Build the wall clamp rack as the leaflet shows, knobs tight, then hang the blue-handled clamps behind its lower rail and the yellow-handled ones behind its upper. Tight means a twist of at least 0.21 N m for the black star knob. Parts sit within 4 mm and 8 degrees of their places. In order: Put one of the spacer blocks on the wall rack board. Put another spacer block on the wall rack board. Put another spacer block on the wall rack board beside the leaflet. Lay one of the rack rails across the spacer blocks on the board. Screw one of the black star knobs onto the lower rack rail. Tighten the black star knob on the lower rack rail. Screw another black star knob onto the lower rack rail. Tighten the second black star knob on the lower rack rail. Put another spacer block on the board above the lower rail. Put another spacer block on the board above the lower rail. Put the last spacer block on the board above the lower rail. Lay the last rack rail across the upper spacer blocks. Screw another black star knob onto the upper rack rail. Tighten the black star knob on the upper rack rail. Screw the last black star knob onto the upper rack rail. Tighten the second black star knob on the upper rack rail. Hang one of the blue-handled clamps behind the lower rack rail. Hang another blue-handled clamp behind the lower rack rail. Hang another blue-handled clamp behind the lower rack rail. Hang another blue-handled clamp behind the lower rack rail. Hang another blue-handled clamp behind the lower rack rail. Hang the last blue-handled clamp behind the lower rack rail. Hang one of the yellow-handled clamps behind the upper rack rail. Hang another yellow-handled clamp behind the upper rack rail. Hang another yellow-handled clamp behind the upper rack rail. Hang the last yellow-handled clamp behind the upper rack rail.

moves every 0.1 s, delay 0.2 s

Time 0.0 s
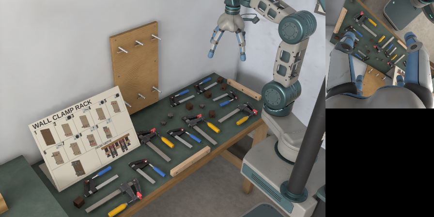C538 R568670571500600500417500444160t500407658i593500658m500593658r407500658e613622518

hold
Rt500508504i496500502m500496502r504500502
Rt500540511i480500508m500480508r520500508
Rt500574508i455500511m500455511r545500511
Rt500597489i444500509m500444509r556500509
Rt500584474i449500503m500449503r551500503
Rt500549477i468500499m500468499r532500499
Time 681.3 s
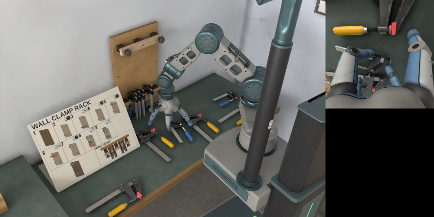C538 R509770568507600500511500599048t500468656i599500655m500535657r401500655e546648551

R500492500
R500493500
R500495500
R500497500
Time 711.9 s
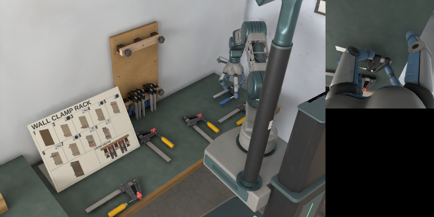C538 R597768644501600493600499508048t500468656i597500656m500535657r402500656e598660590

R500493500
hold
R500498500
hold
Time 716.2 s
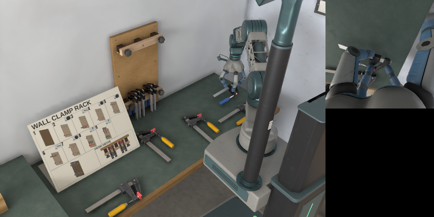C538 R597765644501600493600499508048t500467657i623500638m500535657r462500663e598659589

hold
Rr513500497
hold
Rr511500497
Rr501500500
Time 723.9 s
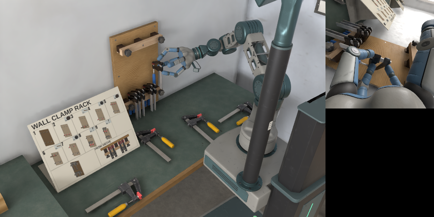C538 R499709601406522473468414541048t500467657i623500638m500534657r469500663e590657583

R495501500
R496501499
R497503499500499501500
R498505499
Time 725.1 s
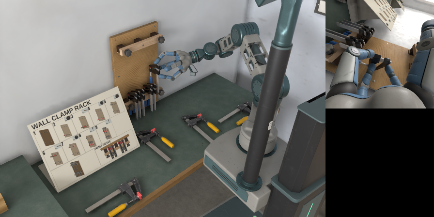C538 R496714601406521472468414541048t500467657i623500638m500534657r469500663e588661585

R500506500
R500506500
R500505500
R500505500
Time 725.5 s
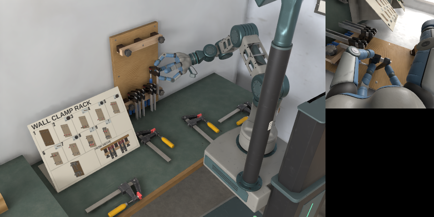C538 R496717601406521472468414541048t500467657i623500638m500534657r469500663e588663586

R500505500
R500505500
R500505499
R500506500
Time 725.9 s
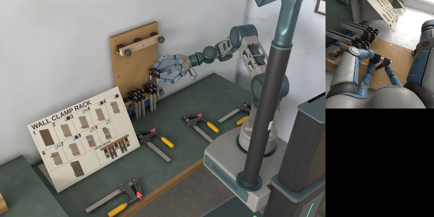C538 R496719601406521472468414541048t500467657i623500638m500534657r469500663e587664587

R501506500
R500505500
R500505500
R500506500
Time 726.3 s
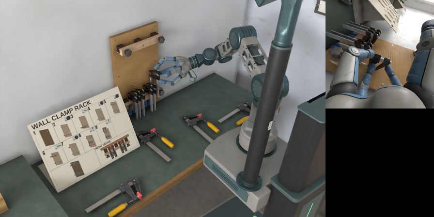C538 R496722601406521472468414541048t500467657i623500638m500534657r469500663e587666587

R500506500
R500505500
R500505499
R500505500
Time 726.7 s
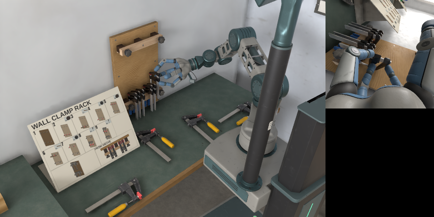C538 R496724601406521472468414541048t500467657i623500638m500534657r469500663e586668588

R500505500
R500505500
R500505500
R500505500
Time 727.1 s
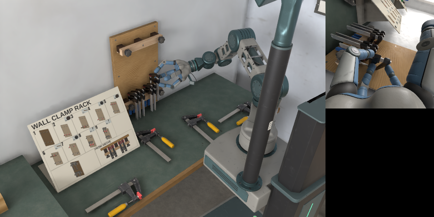C538 R496727601406521472468414541048t500467657i623500638m500534657r469500663e586670589

R500505500
R500505499
R501506499
R501506500
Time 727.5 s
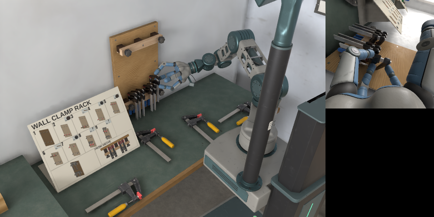C538 R496729601406521472468414541048t500467657i623500638m500534657r469500663e586671589

R500505500
R499505500
R500505499
R500505500
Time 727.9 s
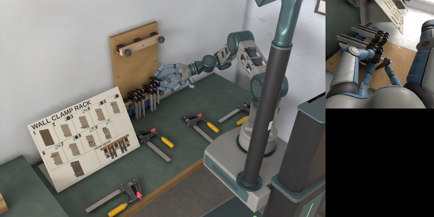C538 R496731601406521472468414541048t500467657i623500638m500534657r469500663e586673590

R500505500
R500505500
R500505500
R501505500
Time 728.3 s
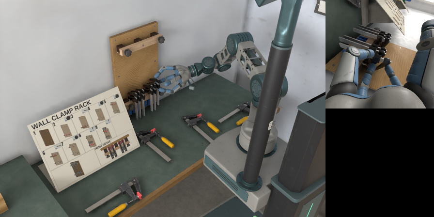C538 R496734601406521472468414541048t500467657i623500638m500534657r469500663e585675591

R500505500
R500504500
R500503500
R501503500
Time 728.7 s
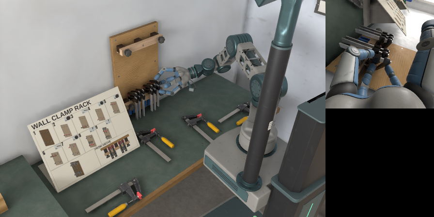C538 R496736601406521472468414541048t500467657i623500638m500534657r469500663e585677591

hold
R500501500
R500501500
R500501500
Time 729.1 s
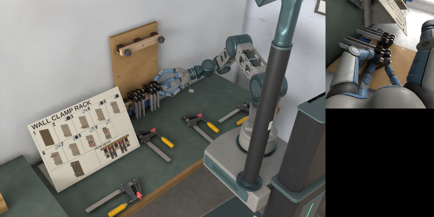C538 R496737601406521472468414541048t500467657i623500638m500534657r469500663e585678591

R500501500
hold
R500501500
hold
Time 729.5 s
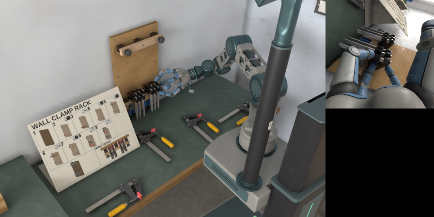C538 R496738601406521472468414541048t500467657i623500638m500534657r469500663e585678591

hold
R500501500
hold
hold
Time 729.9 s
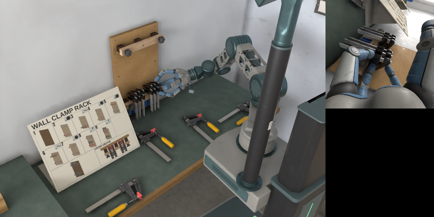C538 R496739601406521472468414541048t500467657i623500638m500534657r469500663e585679592

R500501499
hold
R500500500
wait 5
Rt500502498m500487494r495500499
Rt500487500m500507499
Rt500487500m500506499r495500499
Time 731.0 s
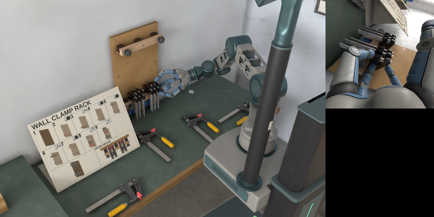C538 R496739601406521472469414541050t500465657i623500638m500534656r467500662e585679592

Rt500486500m500507500r495500499
Rt500494500m500510500r495500499
Rt500499500m500507501r496500499
Rm500504502r499500498
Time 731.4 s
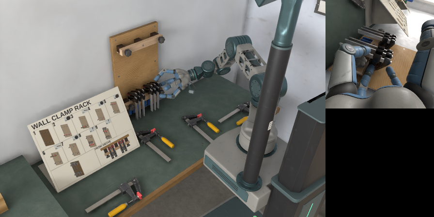C538 R496739601406521472468414541071t500451657i623500638m500542656r462500661e585679592

Rr502500498
Rr503500498
Rr504500498
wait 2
R505498501
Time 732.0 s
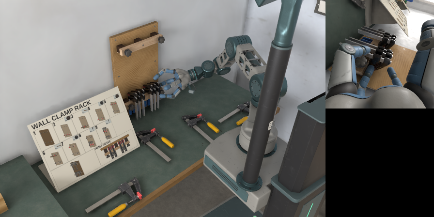C538 R496739601406521472468414541074t500453657i623500638m500546658r465500658e585679592

R511495503
R517492505
R521491507
R522490507
R522489507
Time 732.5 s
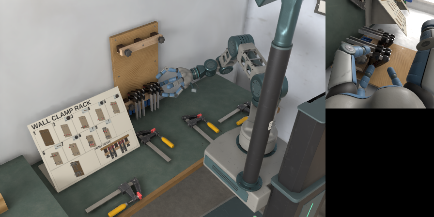C538 R501736602406521473469414540074t500453657i623500638m500546658r465500658e590677592

R518491505
R512493504
R506496502
hold
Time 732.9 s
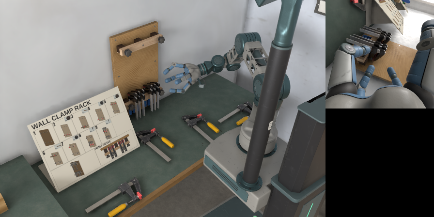C538 R510732605406521473469414541074t500453657i623500638m500546658r465500658e596674591

hold
hold
hold
R502499497499502497500t500495501i500500501m500507500r466500504
R506497493498504494500t500486501m500516500r413500482
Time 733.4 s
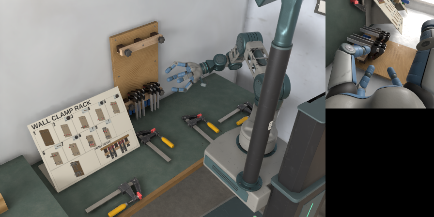C538 R511732605406521472468414541074t500453657i623500638m500546658r465500658e596674591

R510496488497507491500i501500500
R512497485496509488500r444500477
R513497484496509487500r483500489
R513497485496509486500r492500494
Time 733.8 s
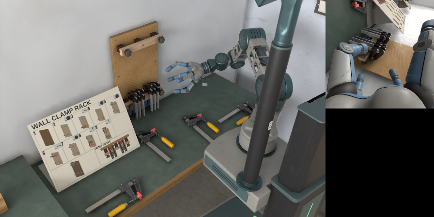C538 R514731602407530479464419546099t500440658i624500639m500559658r389500648e599661585

R513498487496509486500
R511498487496509486500
R510499488496509486500
R509499489496509486500
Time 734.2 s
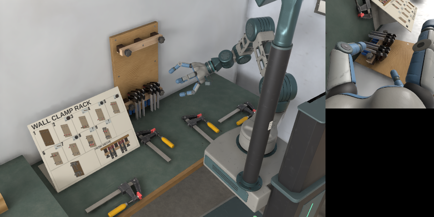C538 R520730595413549491456432558103t500439658i624500638m500561658r376500639e601646573

R508500490496509486500
R507501491496510486500
R507503491496510487500
R507505490496509487500
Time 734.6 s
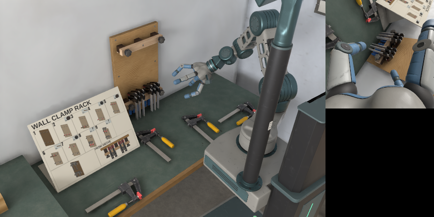C538 R523731592422563498453443568103t500439658i624500638m500561658r376500638e600635560

R507507491496509486500
R506509491496509486500
R506510492496510486500
R507511493496510486500
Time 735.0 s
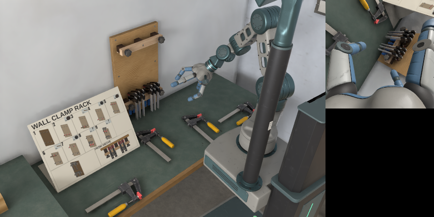C538 R527734587438578504454459579103t500439658i624500638m500561658r376500638e597629551

R506513493496509486500
R505514493497509487500
R505516493497510487500
R505517493496510486500
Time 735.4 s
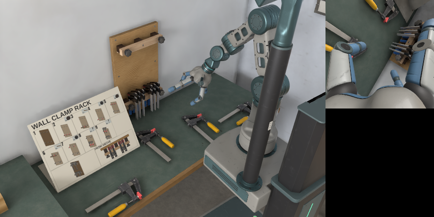C538 R530740584455589507459473587103t500439658i624500638m500561658r376500638e592628546

R504518494496510486500
R504519495496509486500
R504521496496509486500
R503522497496510487500
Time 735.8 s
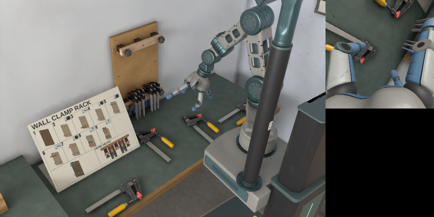C538 R533747582472596507467484593103t500439658i624500638m500561658r376500638e582628548

R502524497497510487500e470512512
R501523497497509487500
R502520497497507489500
R500515498498505492500
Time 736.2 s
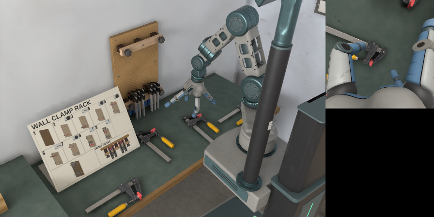C538 R534757580492600503479495598103t500439658i624500638m500561658r376500638e570633553

R500507499499503496500
R500502500
hold
R500500500
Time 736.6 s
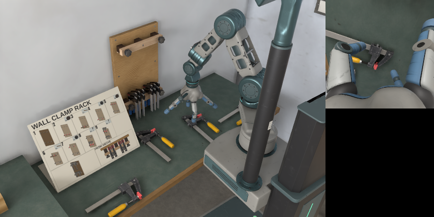C538 R535762580502600501486500599103t500439658i624500638m500561658r376500638e564636555

hold
hold
R500501500
R500504500
R500505500500501500500
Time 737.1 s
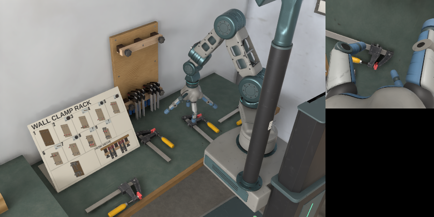C538 R535762580502600501485500599103t500439658i624500638m500561658r376500638e564636555

R500506499
R500506499500501500500
R500506499
R500505500
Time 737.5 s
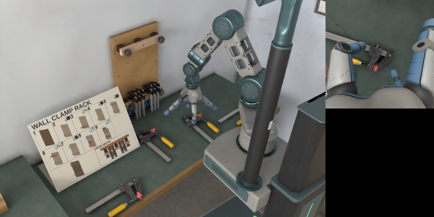C538 R535765579502600501487500599103t500439658i624500638m500561658r376500638e562637556

R500505500
R500506500
R500506500
R500506500
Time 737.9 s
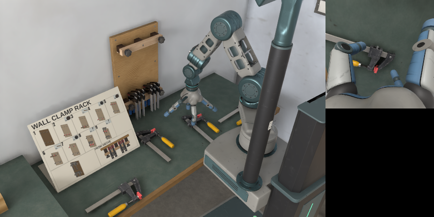C538 R535767579502600500487500599103t500439658i624500638m500561658r376500638e561639557

R500505500
R500505500
R500506500
R500506500
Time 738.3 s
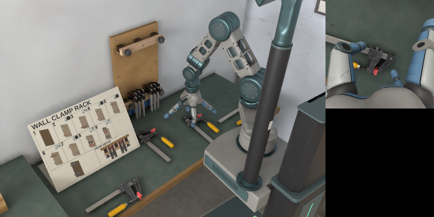C538 R535770579502600501487500599103t500439658i624500638m500561658r376500638e559640559

R500505500
R500505500
R500506500
R500506500
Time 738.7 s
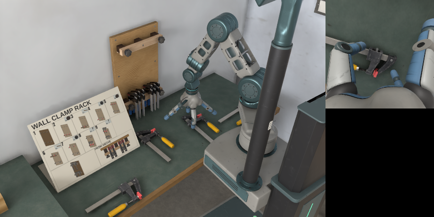C538 R535773579502600501487500599103t500439658i624500638m500561658r376500638e558642560

R500505500
R500504500
R500503500
R500502500
